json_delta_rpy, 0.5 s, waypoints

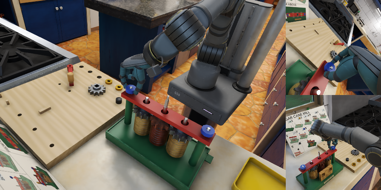R 527 -18 163, 0 -1 -100, 10 -99 1, 14, tips 13 21 104, 13 57 106, 6 38 53. Base. Camera 846 267 471, -63 -48 -61, -67 74 11

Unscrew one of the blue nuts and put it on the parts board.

{"arm": {"position": {"x": 0.0, "y": 0.5, "z": 0.7}, "rotation": {"roll": 0.3, "pitch": -0.2, "yaw": 28.6}, "grip": 0.00, "thumb": {"thumb_x": 0.9, "thumb_y": 10.6, "thumb_z": -2.4}, "index": {"index_x": 1.6, "index_y": -12.5, "index_z": -3.4}, "middle": {"middle_x": 0.0, "middle_y": -0.4, "middle_z": 0.2}}, "base": {"forward": 0.2, "left": 0.0, "turn_left": 0.0}}
